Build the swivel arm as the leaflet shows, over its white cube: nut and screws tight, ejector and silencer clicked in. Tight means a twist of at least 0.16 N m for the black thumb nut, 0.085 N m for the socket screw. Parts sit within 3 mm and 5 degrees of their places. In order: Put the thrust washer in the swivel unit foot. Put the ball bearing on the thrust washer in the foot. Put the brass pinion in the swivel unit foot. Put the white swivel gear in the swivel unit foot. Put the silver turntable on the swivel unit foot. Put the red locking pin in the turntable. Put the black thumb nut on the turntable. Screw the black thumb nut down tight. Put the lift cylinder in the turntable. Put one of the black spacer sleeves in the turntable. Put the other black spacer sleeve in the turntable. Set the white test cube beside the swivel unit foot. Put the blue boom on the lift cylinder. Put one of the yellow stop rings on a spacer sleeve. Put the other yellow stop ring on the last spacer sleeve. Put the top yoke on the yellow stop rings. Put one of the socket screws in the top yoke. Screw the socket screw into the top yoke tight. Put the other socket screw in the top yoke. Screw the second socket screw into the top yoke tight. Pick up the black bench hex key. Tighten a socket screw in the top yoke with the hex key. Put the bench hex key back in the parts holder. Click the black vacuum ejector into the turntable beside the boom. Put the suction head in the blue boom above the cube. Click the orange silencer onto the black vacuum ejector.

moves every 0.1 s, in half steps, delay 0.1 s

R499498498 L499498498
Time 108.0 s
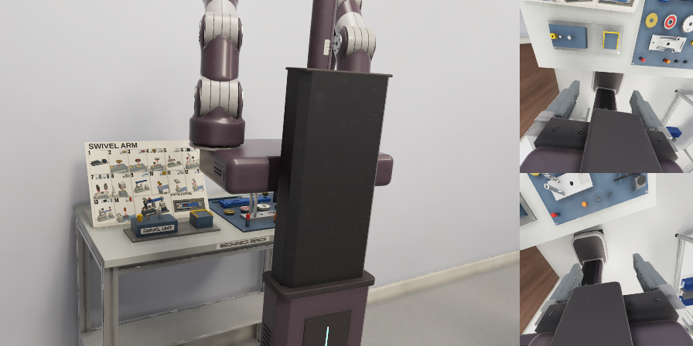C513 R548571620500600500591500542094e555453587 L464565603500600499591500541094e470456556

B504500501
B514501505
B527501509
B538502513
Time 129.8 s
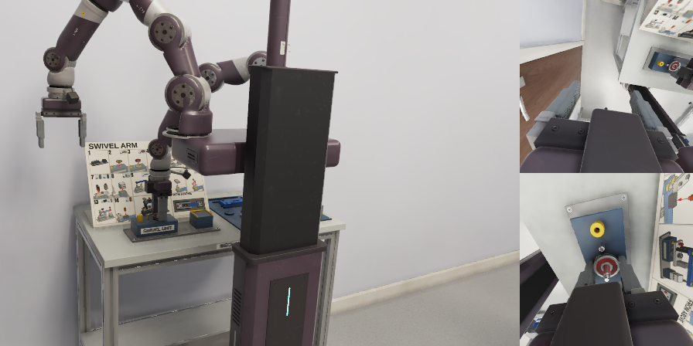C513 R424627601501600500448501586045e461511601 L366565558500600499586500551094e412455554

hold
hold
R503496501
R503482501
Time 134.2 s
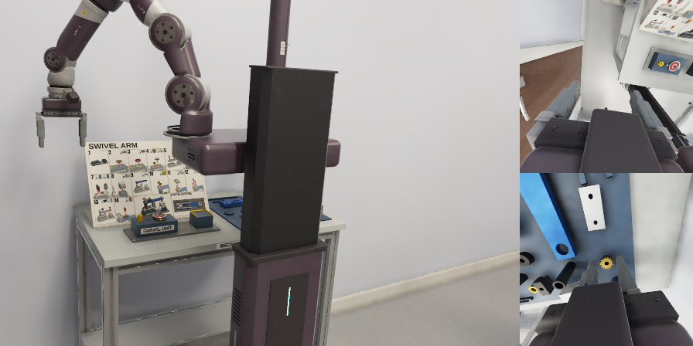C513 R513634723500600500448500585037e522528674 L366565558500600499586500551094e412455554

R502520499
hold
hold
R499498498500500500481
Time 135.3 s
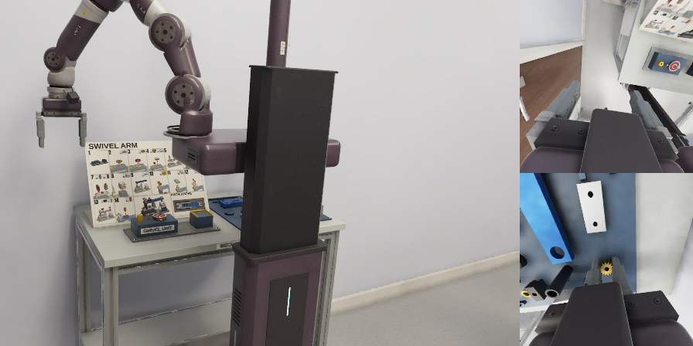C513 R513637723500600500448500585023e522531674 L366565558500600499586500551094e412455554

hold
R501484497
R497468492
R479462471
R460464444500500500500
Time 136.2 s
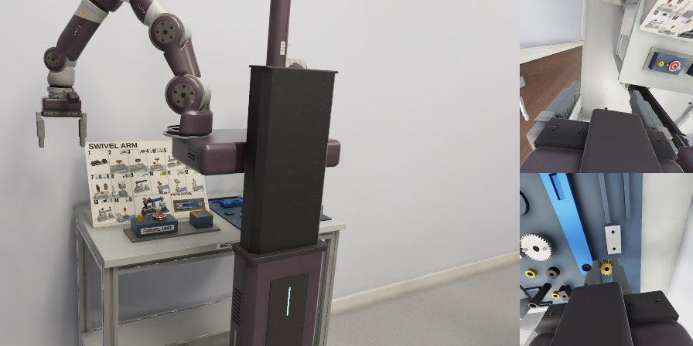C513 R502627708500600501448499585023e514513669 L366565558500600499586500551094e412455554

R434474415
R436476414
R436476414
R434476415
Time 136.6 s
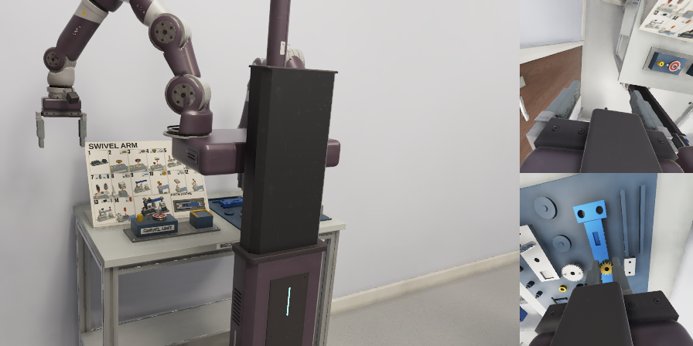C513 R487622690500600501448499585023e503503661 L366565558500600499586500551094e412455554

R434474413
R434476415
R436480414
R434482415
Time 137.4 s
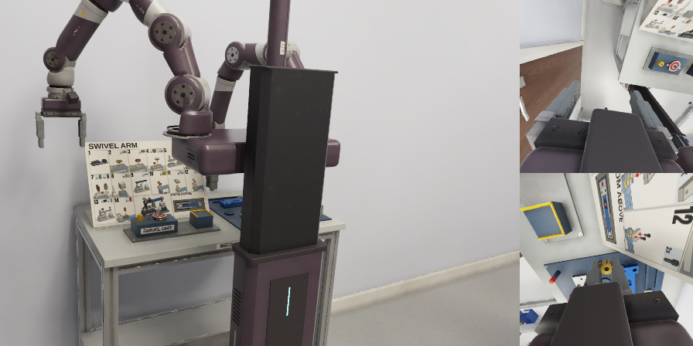C513 R457613650501600501448500585023e480492633 L365565558500600499586500551094e412455554

R434496413
R434496413
R434496413
R434496413
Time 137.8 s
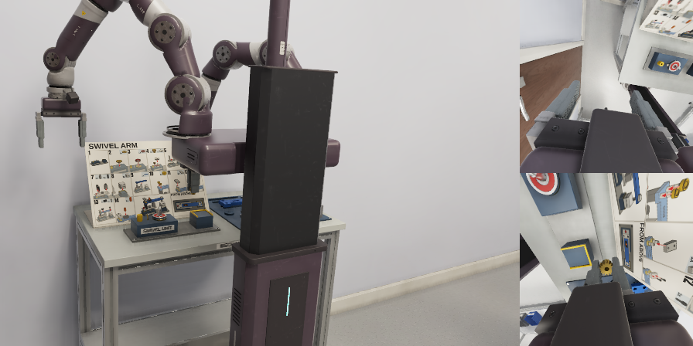C513 R444613634501600501448500585023e473493623 L365565558500600499586500551094e412455554

R432494414
R433496411
R434496413
R434498415499502503500
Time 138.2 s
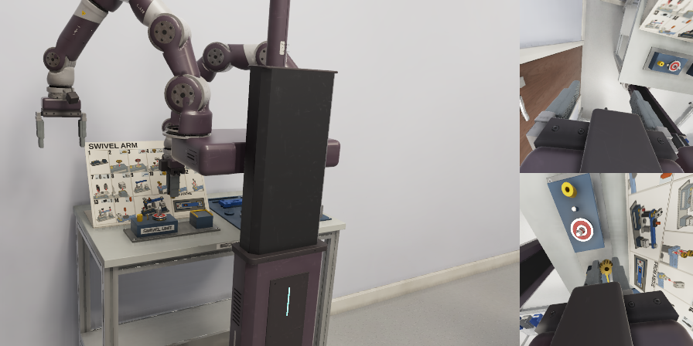C513 R428612612501600501448500585023e465497606 L365565558500600499586500551094e412455554

R440506419
R449516431
R471530459
R491538486
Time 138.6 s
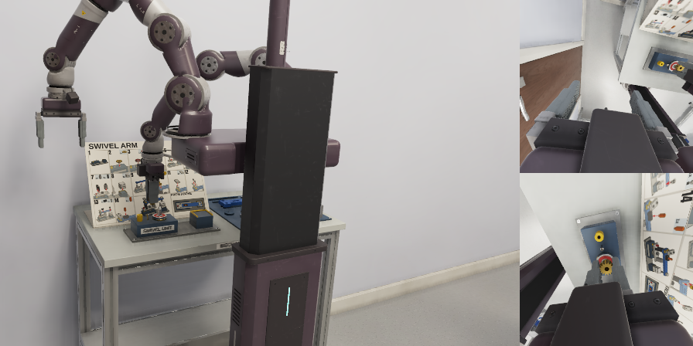C513 R417614598501600501449500586023e462503599 L365565558500600499586500551094e412455554

R500524500
R503506501
hold
hold
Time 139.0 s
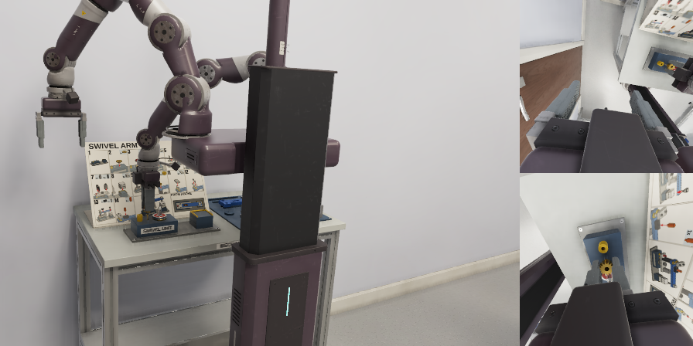C513 R416619596500600500449500586023e460508598 L366565558500600499586500551094e412455554

R501504497
R504508499
R504510499
R504508499
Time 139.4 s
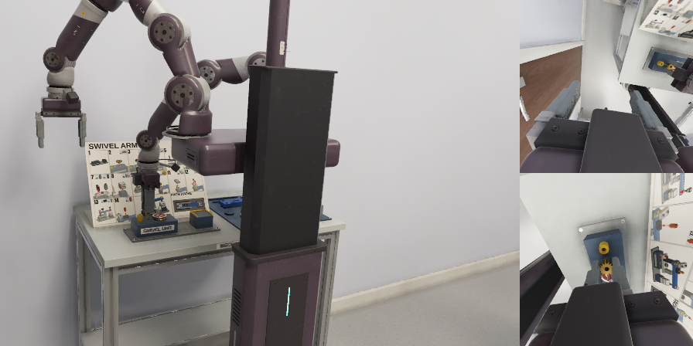C513 R416620596500600500449500586023e460509597 L365565558500600499586500551094e412455554

R504504499
hold
hold
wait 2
R504508499
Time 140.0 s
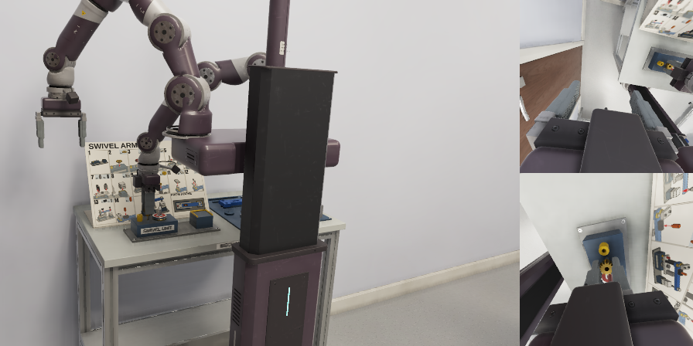C513 R416622596500600500449500586023e460510597 L365565558500600499586500551094e412455554

R504518499
R502518499
R504514499
hold
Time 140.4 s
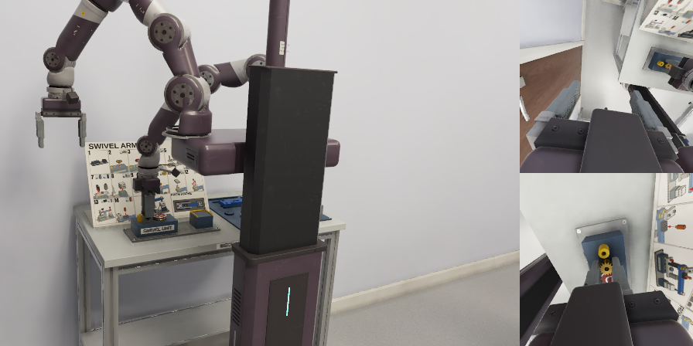C513 R416625596500600500449500586023e460514597 L365565558500600499586500551094e412455554

hold
R504500499500498500515
R504500499500498500508
R502492499
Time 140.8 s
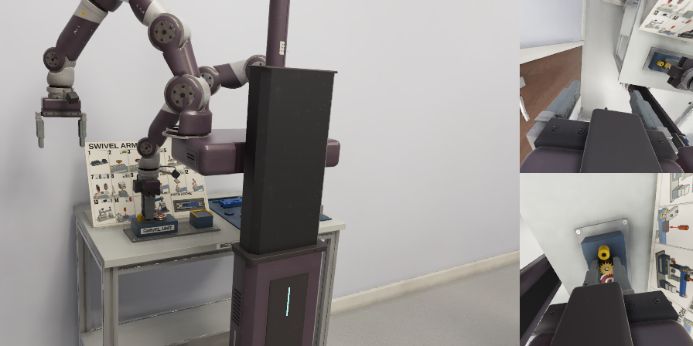C513 R416626596500600500448500586038e460514597 L365565558500600499586500551094e412455554

R500462500
R506434504500502500500
R534440526500510500500
R564464550500518500530
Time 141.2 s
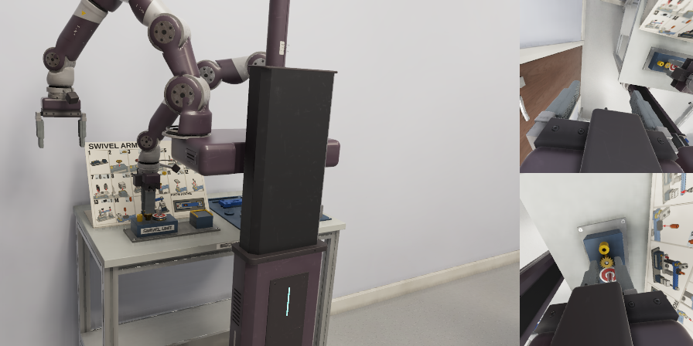C513 R417617597499600500449499586031e462503599 L365565558500600499586500551094e412455554

R579480564499520498500
R583486569499522498500
R585488568500524500500
R585490568502522499500
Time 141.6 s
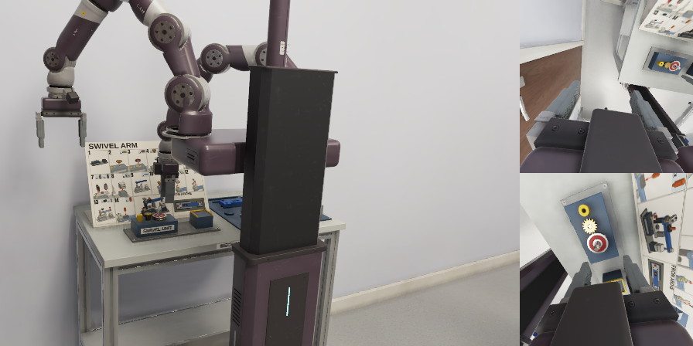C513 R431613609499600500461500592061e467496606 L366565558500600499586500551094e412455554

R585490568501522497500
R585490568501522497500
R587490569501524497500
R585490568502524499500
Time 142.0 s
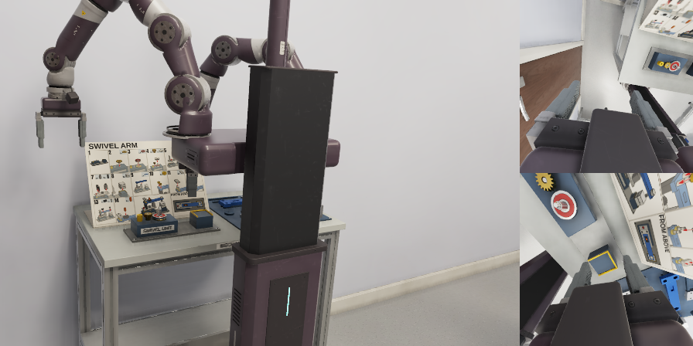C513 R451611626499600500480500598061e477488620 L365565558500600499586500551094e412455554

R585490568502522499500e551484550 Le500498500
R587490569499522498500
R585488568499522498500
R585490568502524499500
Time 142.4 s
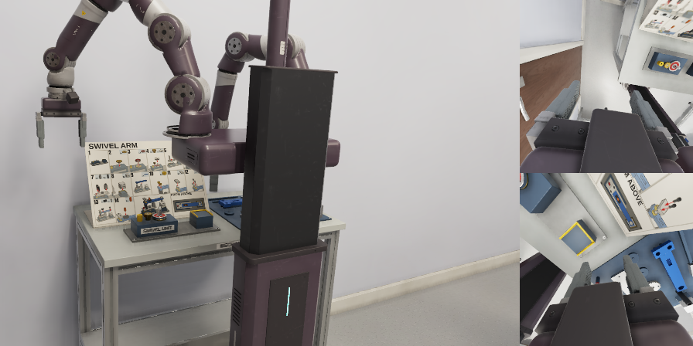C513 R466609639499600499495501600061e485485629 L366565558500600499586500551094e412455554

R585490568502524499500
R587490569501522497500
R587490569501522497500
R585498568501522497500
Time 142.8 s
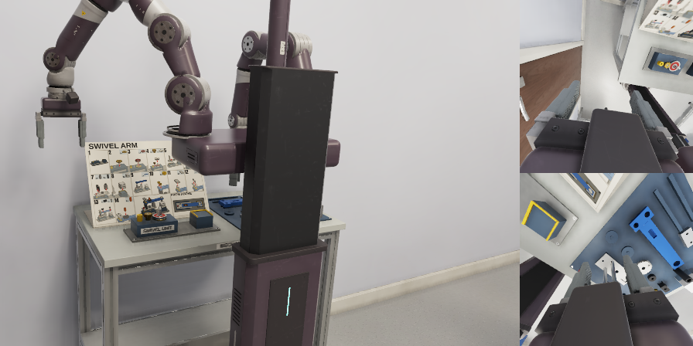C513 R486607656499600499514501599061e501482643 L365565558500600499586500551094e412455554

R582518565501522497500
R573542559501520497500
R564564552502518499500
R556578544502514499500
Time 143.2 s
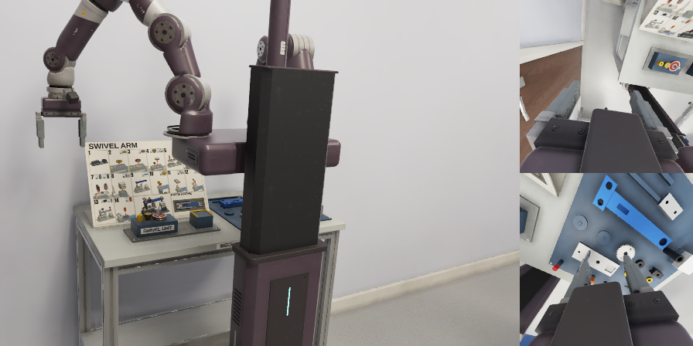C513 R502613670500600499529501596061e512491655 L366565558500600499586500551094e412455554

R545578533502512499500
R534568524502508499500
R519544512504504499500
R508520504
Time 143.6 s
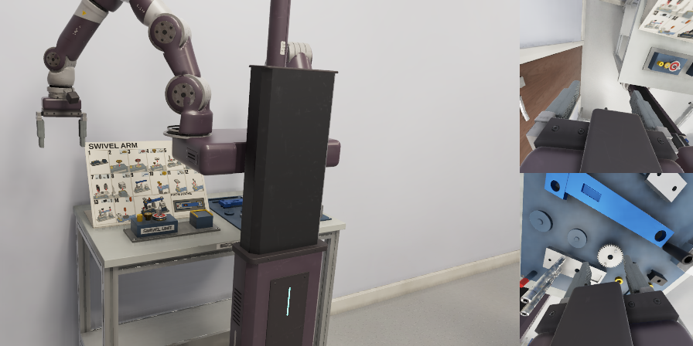C513 R510628676500600499536501593061e516502661 L366565558500600499586500551094e412455554

hold
hold
hold
hold
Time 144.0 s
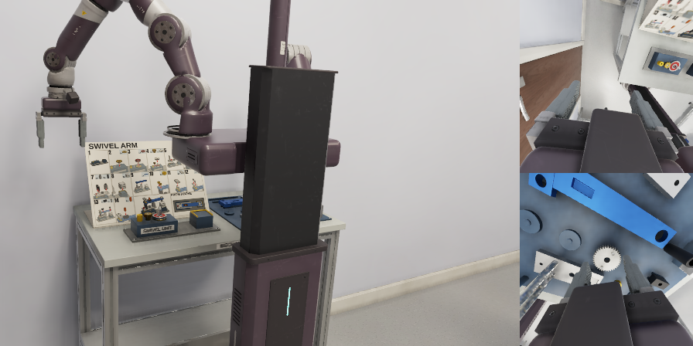C513 R511630677500600500536500593061e516505662 L366565558500600499586500551094e412455554

R503514501
R502526499
R502530499
R502526499
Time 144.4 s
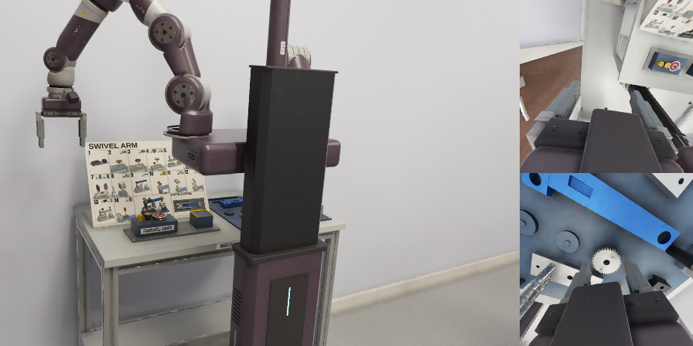C513 R511634677500600500536500593061e516510663 L366565558500600499586500551094e412455554

R502516499
hold
hold
R501498497500500500487
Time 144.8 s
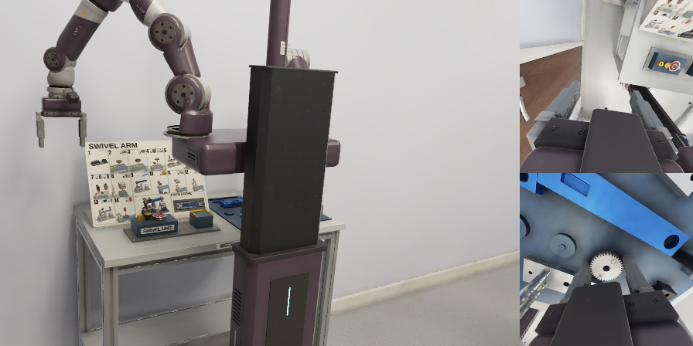C513 R511637677500600500536500593061e516512663 L366565558500600499586500551094e412455554

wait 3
R502500499500500500494
hold
hold
R502486499
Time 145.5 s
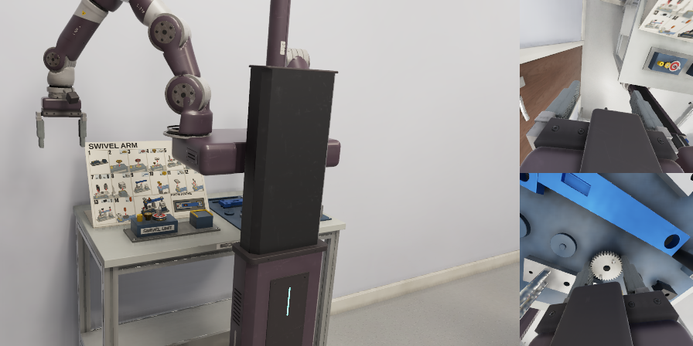C513 R511637677500600500536500593053e516512663 L366565558500600499586500551094e412455554

R499468498
R487444487
R475424477
R466410469500498500500
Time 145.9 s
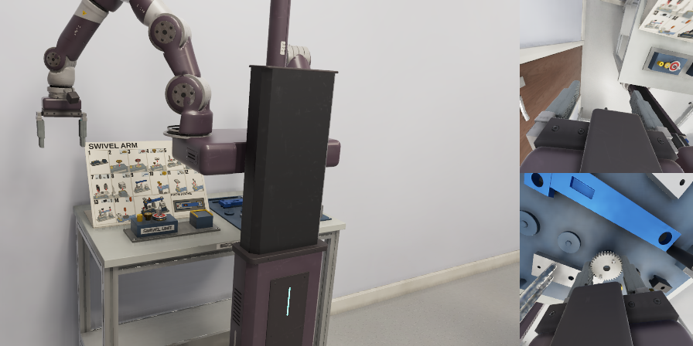C513 R509628675500600501536499593053e514501659 L366565558500600499586501551094e412455554

R459406461
R448414453498496501500
R438432443
R426462434496496501500
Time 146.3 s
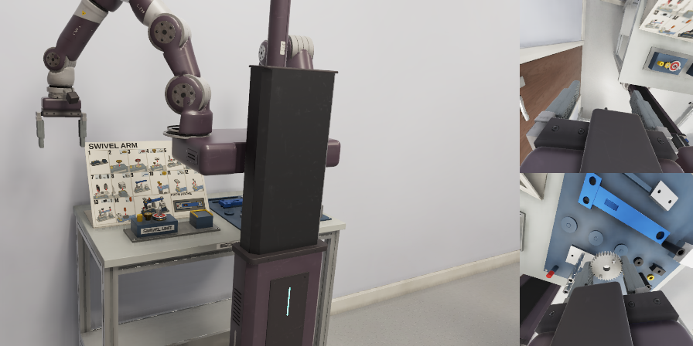C513 R499609666500600501534499594053e507484648 L366565558500600499586500551094e412455554

R418488427
R414500424498496501500
R415504426499496503500
R415506426499496503500
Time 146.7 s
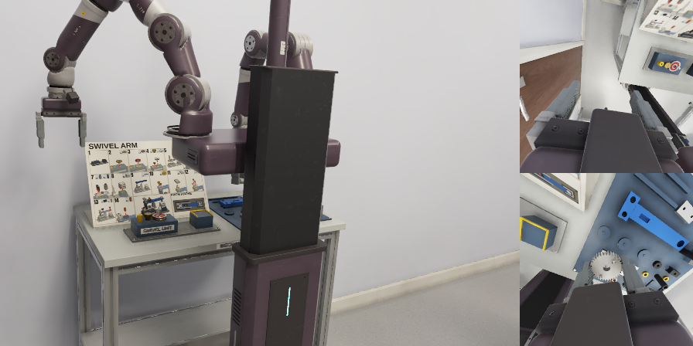C513 R483607653501600501532499595053e496482639 L366565558500600499586500551094e412455554

R414506424499496503500
R414506424499496503500
R414508424497496503500
R415508426497496503500
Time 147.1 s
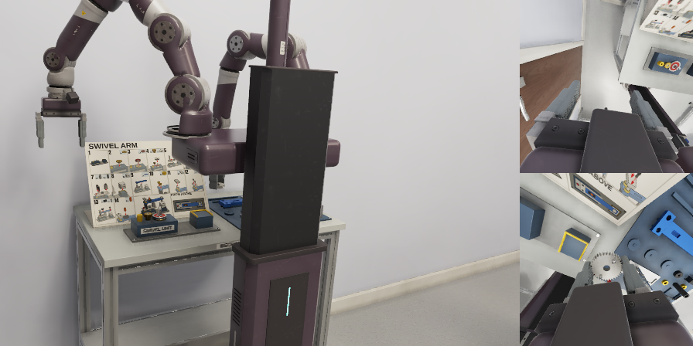C513 R465608637501600501530499595053e484485626 L365565558500600499586500551094e412455554

R414506424499496503500
R414506424499496503500
R415506426
R415508426499496503500
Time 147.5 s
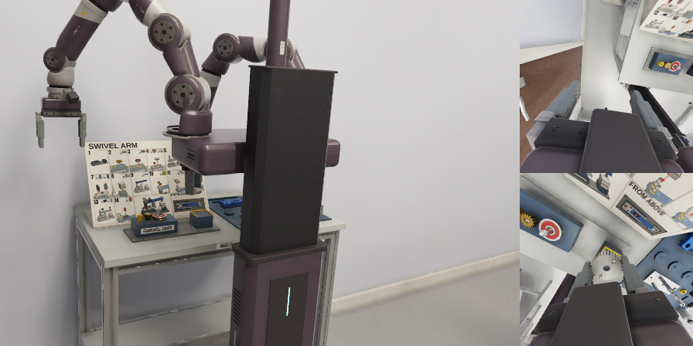C513 R444610618501600501527499596053e472490611 L365565558500600499586500551094e412455554

R415510426
R426516434498496501500
R441520446
R466522469
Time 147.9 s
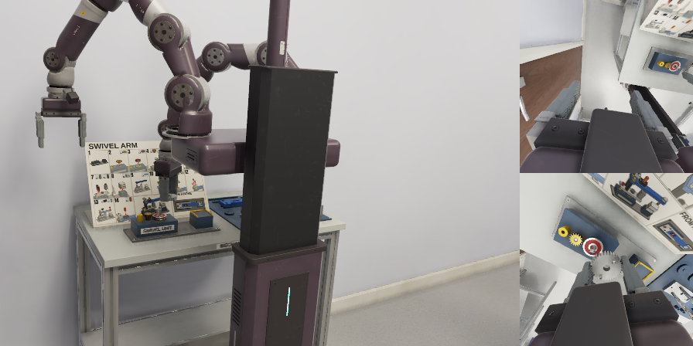C513 R427613603501600501524499597053e465499601 L365565558500600499586500551094e412455554

R488518489
hold
R503502501
R502498499501500502500
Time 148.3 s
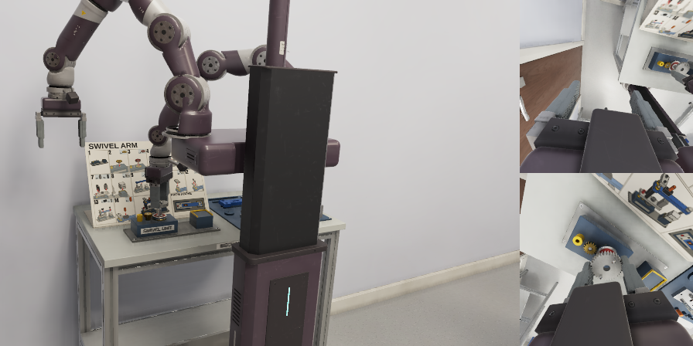C513 R424617601501600500524500597053e464502601 L366565558500600499586500551094e412455554

R502498499
hold
hold
hold
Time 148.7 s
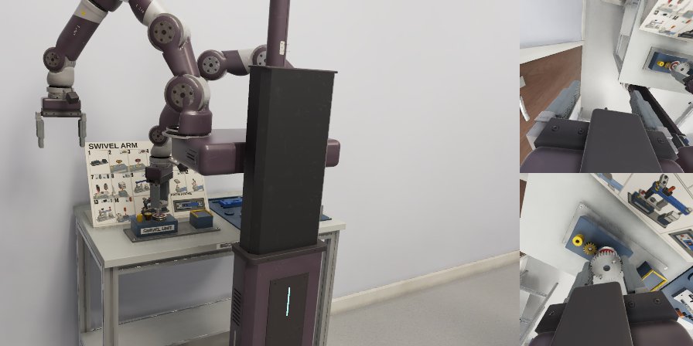C513 R424617601500600500524500597053e464502601 L366565558500600499586500551094e412455554

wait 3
R504506501
R506514500
R504516499
R502514499
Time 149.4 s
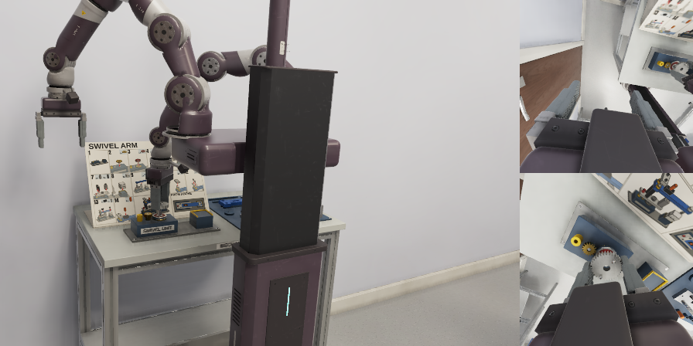C513 R424618601500600500524500597053e463503601 L366565558500600499586500551094e412455554

R504510499
hold
hold
hold
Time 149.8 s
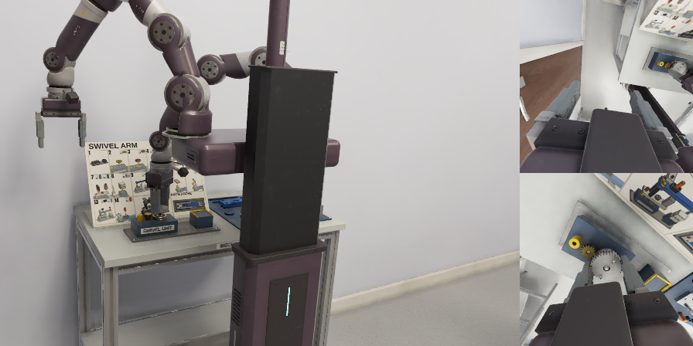C513 R424621601500600500524500597053e463505601 L365565558500600499586500551094e412455554

R504508501
R504518501
R504520499
R504516499
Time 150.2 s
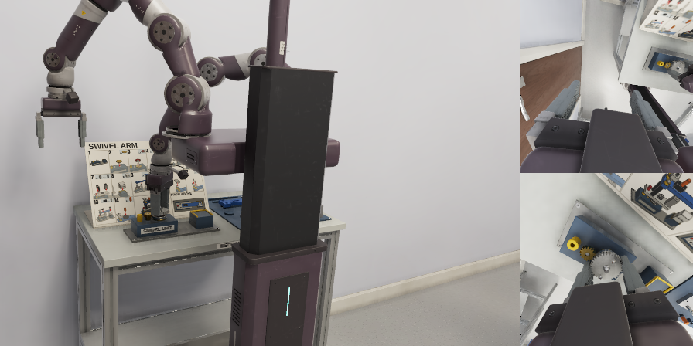C513 R424624601500600500524500597053e463507601 L365565558500600499586500551094e412455554

R504508501
hold
hold
R504500499500500500514
R504500499500500500508
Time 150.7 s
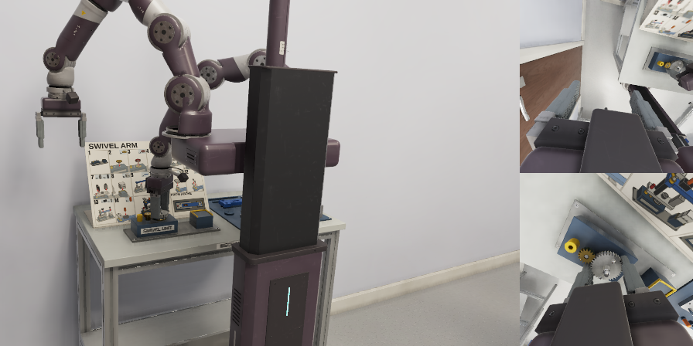C513 R424625601500600500524500597053e462509601 L365565558500600499586500551094e412455554

hold
hold
R500478500
R500446500
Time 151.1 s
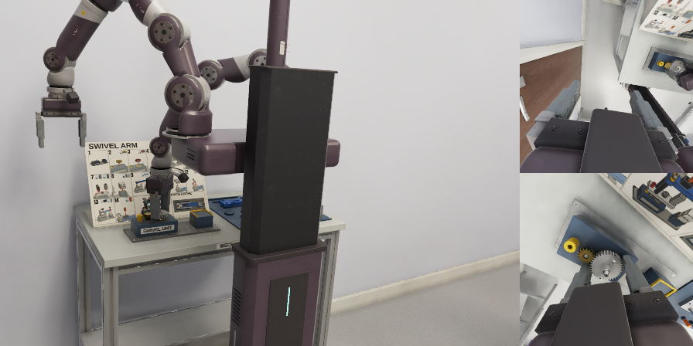C513 R425625601500600500524500597061e462508601 L366565558500600499586500551094e412455554

R521438512500494500500
R555454532500486500500
R582472548499480498510e514470516 Le504506499
R593482555499478498500e536460538 Le504504499
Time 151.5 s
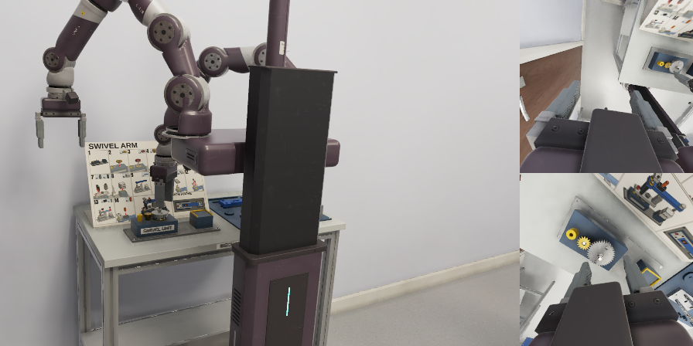C513 R429615604499600500519500598061e466498603 L365565558500600499586500551094e412455554

R596486558500478500500
R598488557500476500500
R597488555501476497500
R597488555501476497500
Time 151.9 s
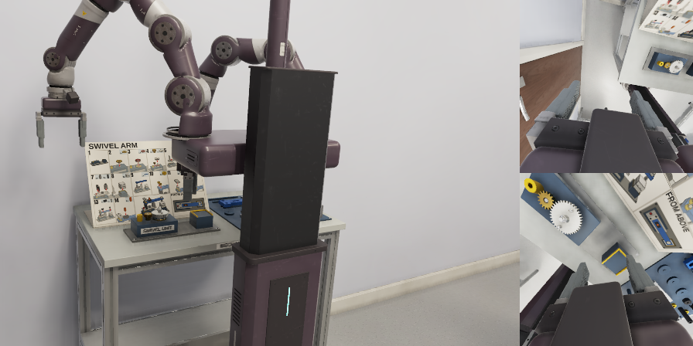C513 R452611618499600499499501600071e477488615 L366565558500600499586500551094e412455554

R597488555501478497500
R598488557502478499500
R596488558502476499500
R596488558501476497500e565486547 Le500498500
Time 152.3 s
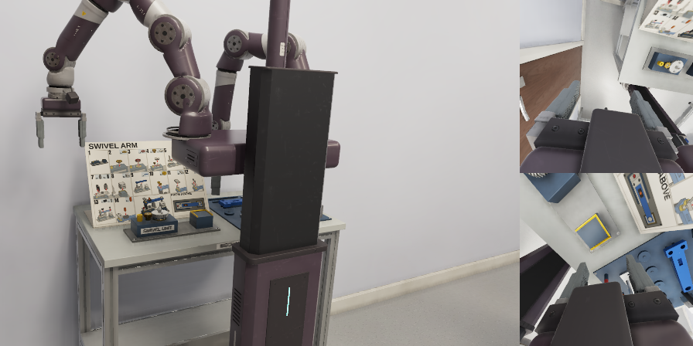C513 R469609629499600500484500599071e484484623 L365565558500600499586500551094e412455554

R596488556499478498500e569488548
R596490556499478498500
R596492558499476498500
R594496558500476500500
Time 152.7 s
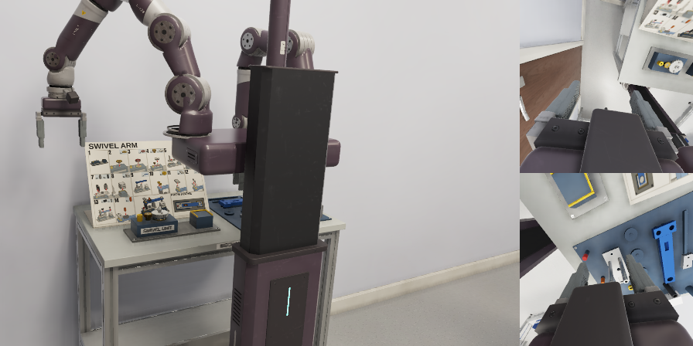C513 R490607642500600500467500595071e497481636 L366565558500600499586500551094e411455554

R592502559500476500500
R589512556501478497500
R568532544501484497500
R533556522
